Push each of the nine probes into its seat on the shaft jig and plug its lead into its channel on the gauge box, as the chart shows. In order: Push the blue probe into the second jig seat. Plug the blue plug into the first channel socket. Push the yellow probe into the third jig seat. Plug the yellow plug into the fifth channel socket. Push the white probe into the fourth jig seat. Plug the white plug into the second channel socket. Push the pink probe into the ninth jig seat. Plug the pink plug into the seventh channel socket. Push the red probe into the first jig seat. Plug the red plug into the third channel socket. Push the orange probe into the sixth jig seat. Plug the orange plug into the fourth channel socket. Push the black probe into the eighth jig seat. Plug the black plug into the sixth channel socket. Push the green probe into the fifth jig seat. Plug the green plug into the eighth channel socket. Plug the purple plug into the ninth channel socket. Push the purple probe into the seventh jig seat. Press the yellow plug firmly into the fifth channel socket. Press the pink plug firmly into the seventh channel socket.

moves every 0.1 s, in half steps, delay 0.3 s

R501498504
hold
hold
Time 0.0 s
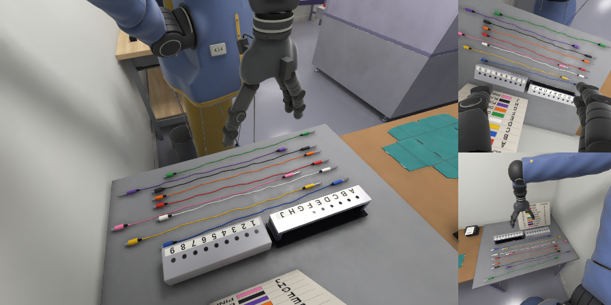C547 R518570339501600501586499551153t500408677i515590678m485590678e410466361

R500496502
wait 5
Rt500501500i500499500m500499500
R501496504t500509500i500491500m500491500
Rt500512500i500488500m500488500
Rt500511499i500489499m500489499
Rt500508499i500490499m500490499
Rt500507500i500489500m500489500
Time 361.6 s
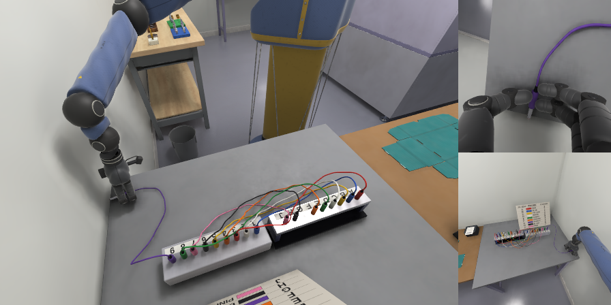C547 R396660353486599491553500415006t500485658i515514658m485512660e414543464

R540436496501500497500e501472488
R564424491501504488500i500498499e504476489
R587420488501506478500e505468487
R604428489500506471500t500502499e505448476
R612438492501508469500i500498499m500497499e506438473
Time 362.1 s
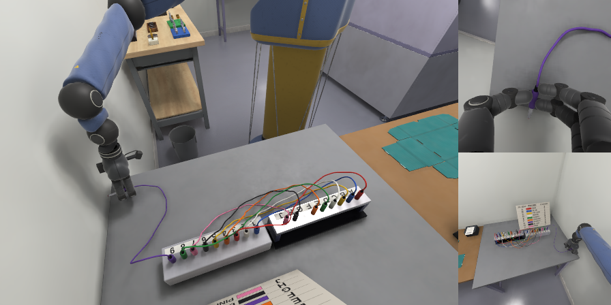C547 R400651352486599491553500415006t500485658i515514659m485512660e412538465

R618444494502508466500t500503498e506434475
R619448493504508465500i500497499e512436477
R619452493504508465500e513464479
R621454492503508463500t500504498i500499500m500496498e512500482
R622456489505508463500i500499500e516520486
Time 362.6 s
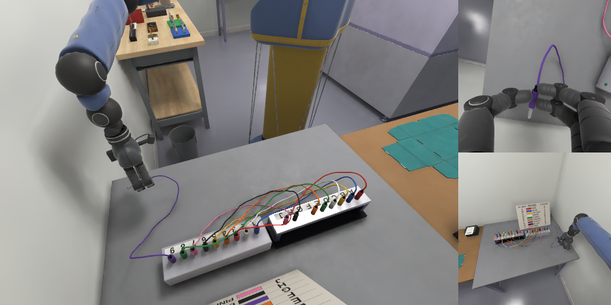C547 R426634349508599491546488412006t500485659i515514659m485512661e411524462

R622458485505506463500e521524478
R623458480506506464500
R623456476506506464500
R623460472506506464500
R621462468506506464500
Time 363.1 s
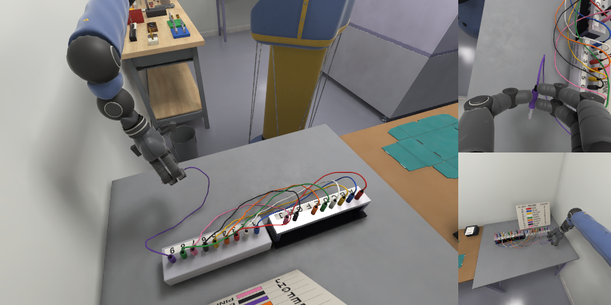C547 R458622346537593493535479409005t500485659i515513659m485512661e414521459

R619462467506506464500e541538464
R620462464508506464500e548534459
R618462461509506465500
R617464457509506465500
R618464454509506465500
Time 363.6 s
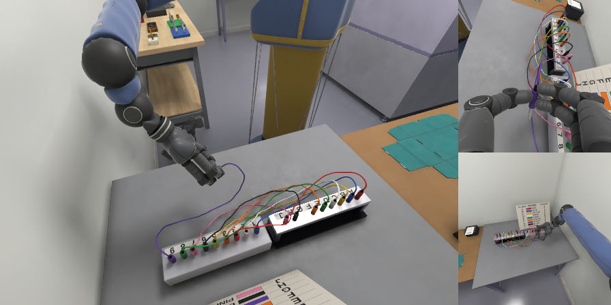C547 R489612338562578495523476406005t500485659i515513659m485512661e422529451

R618466454509504465500
R618468454509504465500
R618472454509504465500
R620480455509504465500
R615492458510502467500e602526448
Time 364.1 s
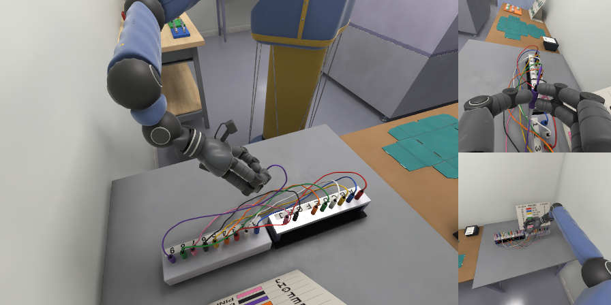C547 R519603327582557498512479403005t500485659i515513659m485512661e437539439

R588534467509502472500
R556574479505502478500
R525592493503502488500
R508580499
R501560502500502500500
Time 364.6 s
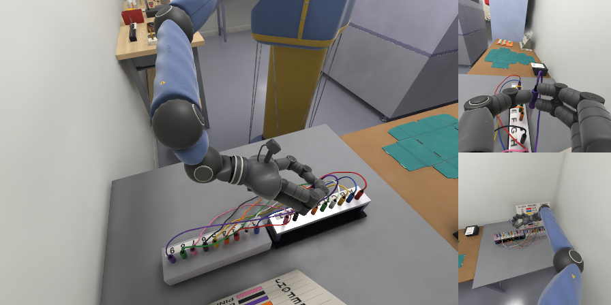C547 R547600315595532500505485401005t500485659i515513659m485512661e461547426

R502544505t500503498i500499500
R500522511
R500508515t500503499
R499502518
R498500521
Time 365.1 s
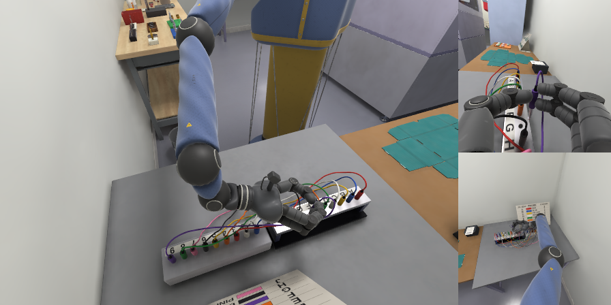C547 R550619314597525500503487401005t500485659i515513659m485512661e475553422

hold
hold
hold
hold
R504502505
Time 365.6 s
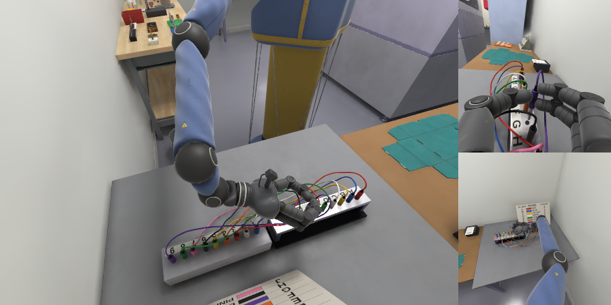C547 R549621317597526500503487401005t500485659i515514659m485512661e470556426

R507508506
R509512505
R510514502499502498500
R508512503
R506510504
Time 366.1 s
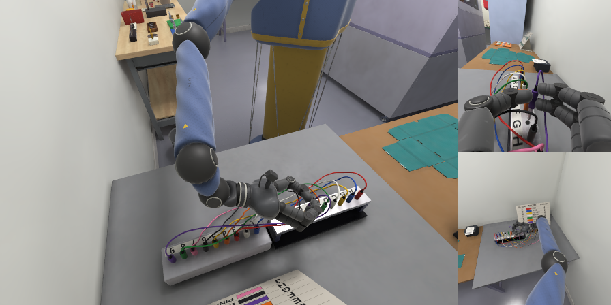C547 R550622317597526500503487401005t500485659i515514659m485512661e470557426

R503506503
R504506505
R504506505
R503504503
R503502503
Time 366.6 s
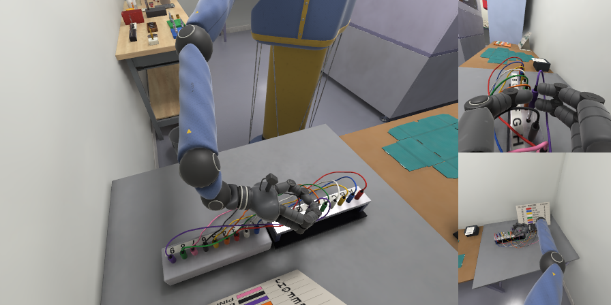C547 R550626317597525499502486401005t500485659i515514659m485512661e472558425

hold
hold
hold
R497498503t500505497i500498499m500495498
R494500505t500507496i500496498m500493497
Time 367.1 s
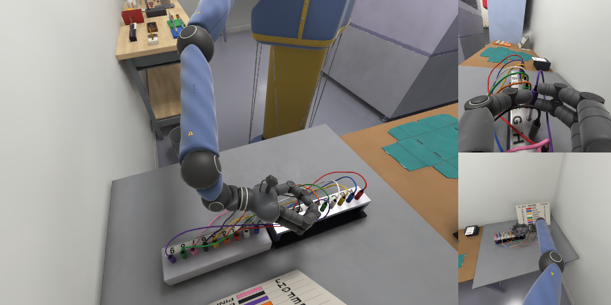C547 R550627317597525499502486401005t500485659i515513659m485512661e473559425

R493500503
R493500503
R495502502i500496499
R497504503t500509495i500495499m500492496
R500504504t500510494m500491495
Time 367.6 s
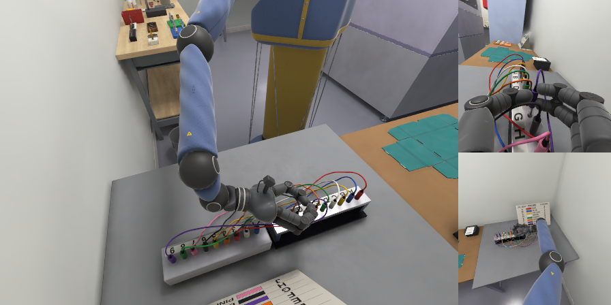C547 R549628317597525499502486401005t500485659i515512658m485512661e473558425

R502504504i500494498
Rt500511493m500490494
hold
hold
R500502500
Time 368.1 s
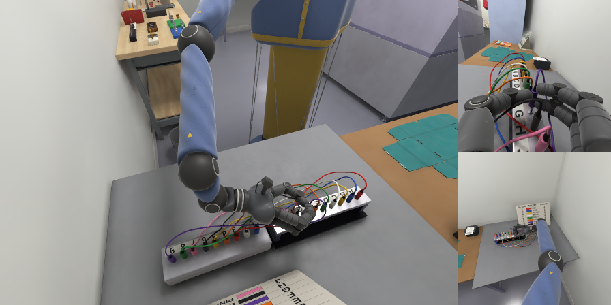C547 R548629317597525499502486401004t500485660i515512658m485511662e474558425

R497502499
R500506500501500502500
R501512502
R502516504501500502500
R502516504501500502500
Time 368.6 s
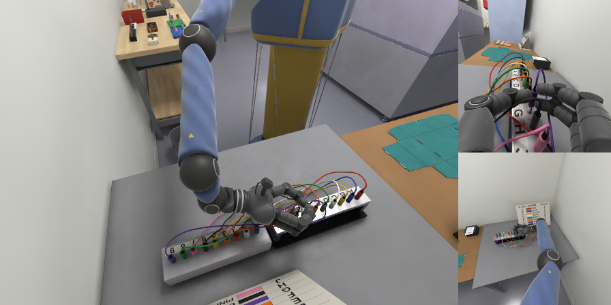C547 R548629317597525499502487401004t500484660i515511658m485511662e475558424

R502516504501500506500
R502518504501502508500
R502522504501502508500
R502520504499500507500
R502518504499500507500
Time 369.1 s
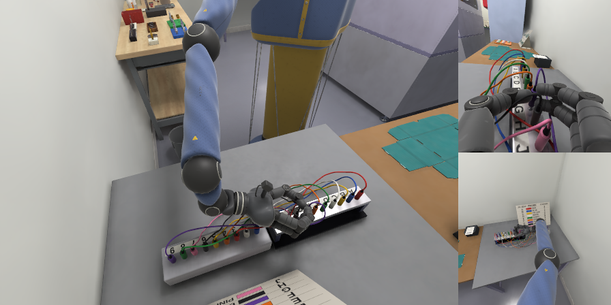C547 R548632317596527500503488401004t500485660i515511658m485511662e478557423

R502518504
hold
hold
R502510504
R504504505t500507495i500499500m500496496
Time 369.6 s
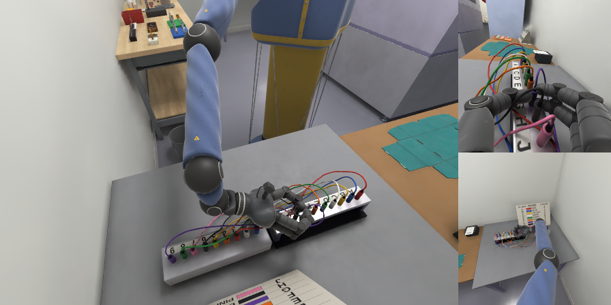C547 R548634317595530499503488401004t500484660i515511658m485511662e479557423

R504502505t500498497i500506502m500505498
R504500505t500491500i500511503m500512499
R505492506t500490501i500512503m500513500
R508480508t500493500i500509502m500509500
R506462508i500504500
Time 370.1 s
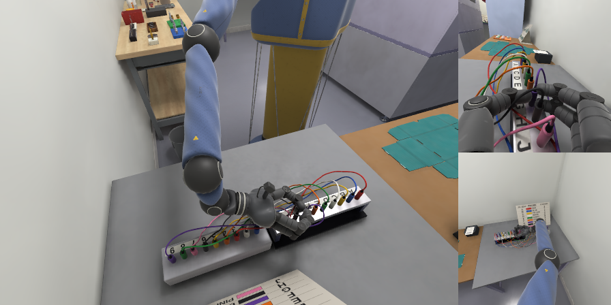C547 R548634316595530499503489401007t500483659i515513657m485513660e478558423

R505450506t500500499i500501500
R502440505
R504436505
R498440505
R495450504
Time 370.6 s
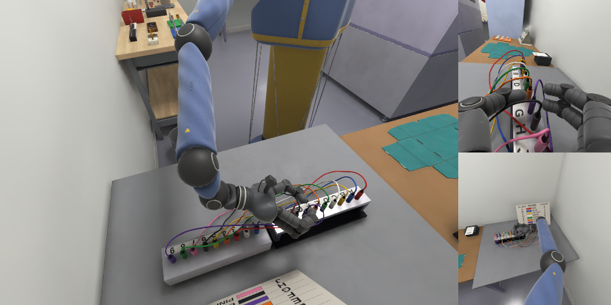C547 R548627317595531499503488401026t500475659i515524660m485524660e472557425

R495470504
hold
hold
hold
R503496503
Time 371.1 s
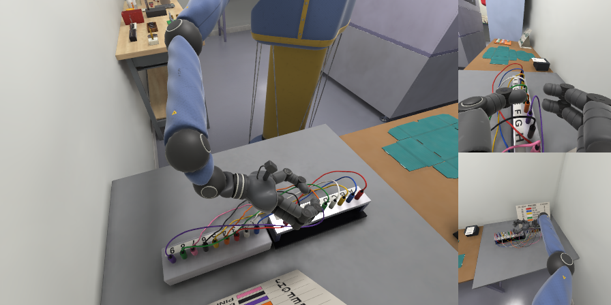C547 R547615317595531499503488401026t500475659i515524660m485524660e464555428

hold
R504496505
hold
hold
hold
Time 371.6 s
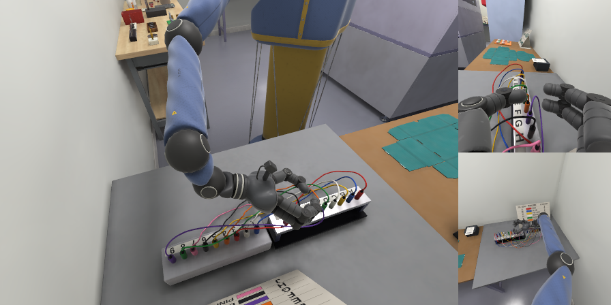C547 R547615317595531499503488401026t500475659i515524660m485524660e464555428

R492478506t500497500i500503500m500503500
R474458510500504500500
R443454514503514503500
R417464520507522506500
R394474523508530508500
R382484524509534509500e397540598
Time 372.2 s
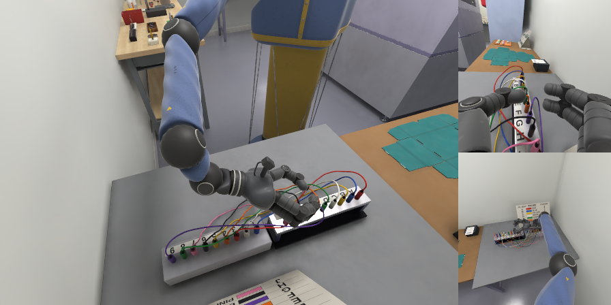C547 R544611318595531498502488401030t500473659i515526660m485526660e460555430

R373494524510538509500e401534603
R371498525510538509500
R371504525510538509500
R371504524509538509500
R373504524509538509500
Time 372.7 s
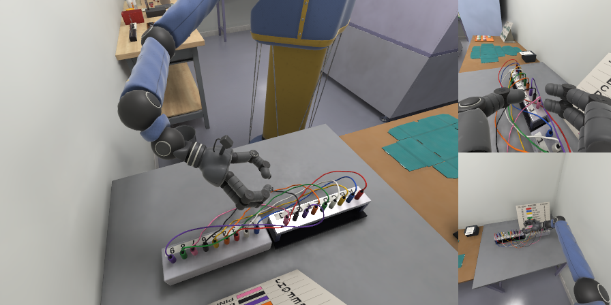C547 R516606322589539476476495403032t500472659i515527660m485527660e433565454

R373504524509538511500
R372504522509538511500e449496577
R372504522509538511500e453492571
R385506523509532509500e462490558
R405504518505520506500
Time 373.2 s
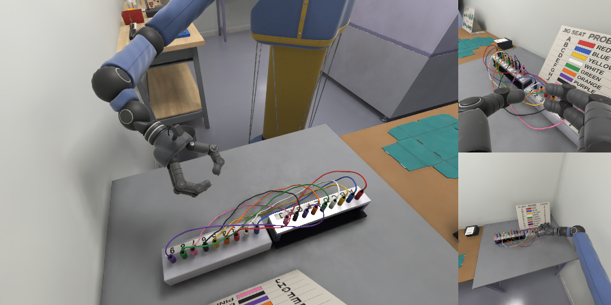C547 R481608328572550452445500417032t500472659i515527660m485527660e415571479

R426500511502510504500
R447500508
R469498505
R488496503
hold
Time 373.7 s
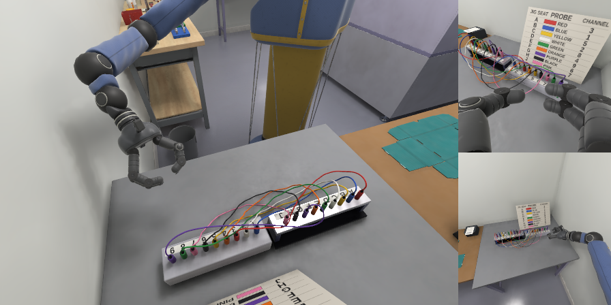C547 R452610333556557440427500432032t500472659i515527660m485527660e406568493

hold
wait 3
R504498498
hold
R504498500
hold
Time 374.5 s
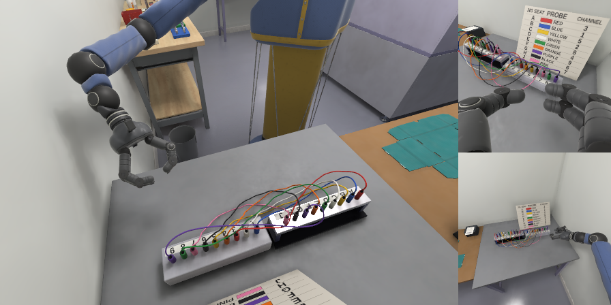C547 R447610333556557440427500432032t500472659i515527660m485527660e405567494

hold
R503490501t500504500i500496500m500496500
R503482501i500495500m500495500
R503476501t500502500i500499500m500499500
R503476501t500505498i500497499m500497499
R503488501t500500499i500499500m500499500
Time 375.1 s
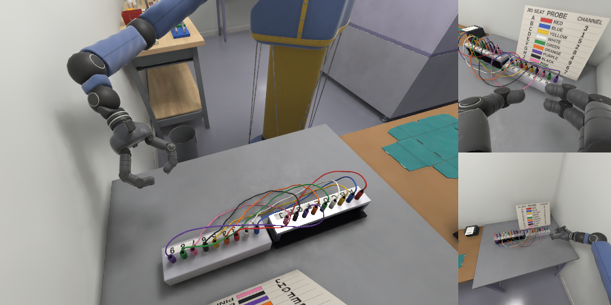C547 R448610333556557440427500432031t500473659i515526660m485526660e406567493

R503500501t500503498i500495498m500496498
Rt500498501i500500501m500501500
Rt500502500i500498499m500498500
Rt500499502i500501501m500501502
Rm500500501
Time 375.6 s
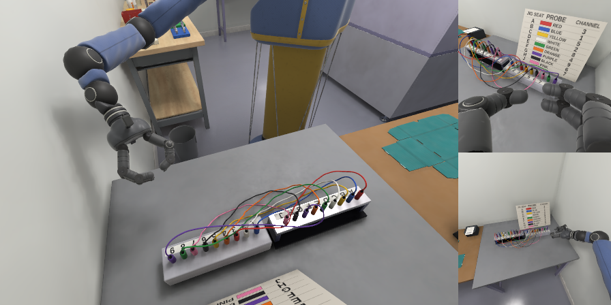C547 R448606333556557440427500432022t500477657i515521660m485522659e405566493

Rt500499501 B500500501
B500500510
B500500526
B500500544
B500500556
B500500562
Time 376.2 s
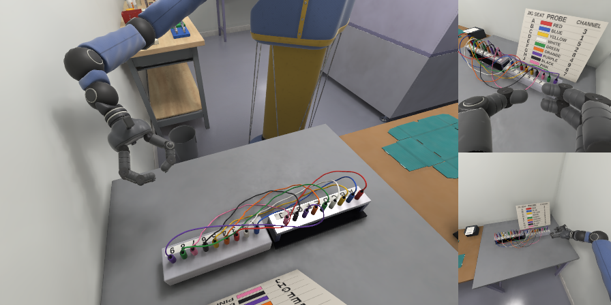C547 R449607332557557440428500431022t500477659i515521660m485522660e406566491

B501501562
R501496504500502500500 B501501554
B500500541
B500500523
R499494506500500500500
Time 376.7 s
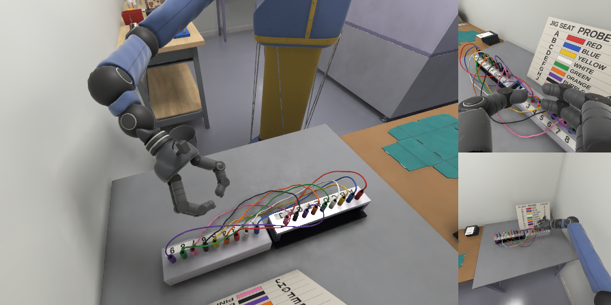C547 R492607310567557453442500418022t500477659i515521660m485522660e418566458

hold
hold
hold
R486496498501498504500t500497500i500503500m500503500
R469498496501494510500
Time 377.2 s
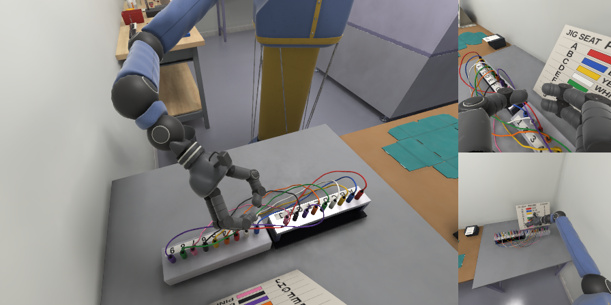C547 R510607304570557458448500415022t500477659i515521660m485522660e424566446

R463504493503482522500i500503500
R469510492503472534500
R473512492504468542500
R475512493506466546500
R477510495506466546500e557400413
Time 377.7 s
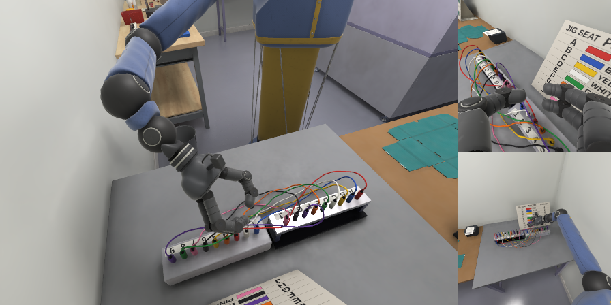C547 R504608303568562462453498412027t500474659i515524660m485524660e425561442

R479510495506466546500e559388419
R477512497506466546500e566384420
R477512495506466546500e577388427
R477516495507468548500e587400429
R477518495505468548500e592410435
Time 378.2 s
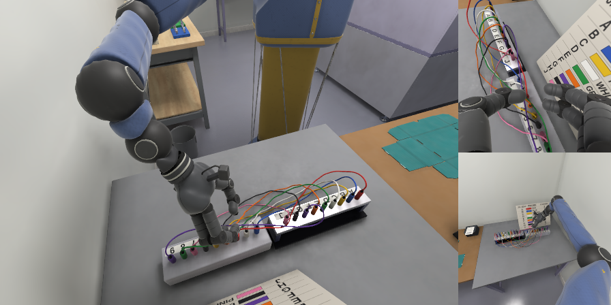C547 R497613301550585483484489402028t500474659i515525660m485525660e435537423

R477520497504466546500e596422438
R477522497504468544500e599434444
R480538499505476536500e589468455
R481548497501484524500e564504469
R486548500e538526483
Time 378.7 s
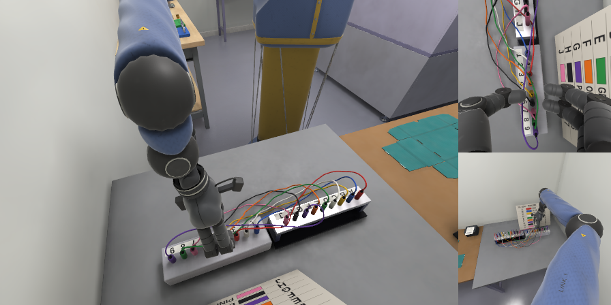C547 R490619300517598497517494402028t500474659i515525660m485525660e453512408

R492532501e524526487
R499522504500500502500e521524491
Re516520496
hold
hold
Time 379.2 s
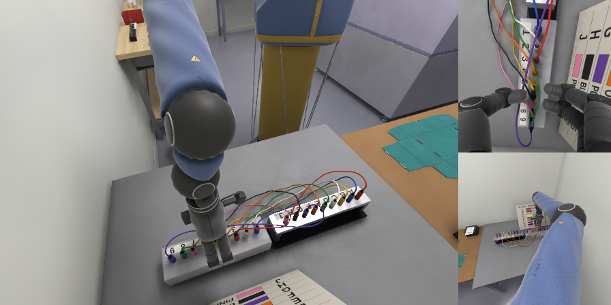C547 R485629299501600500530500405028t500474659i515525660m485525660e464510402

R502494502
hold
R502502502
R498510502
R499518504
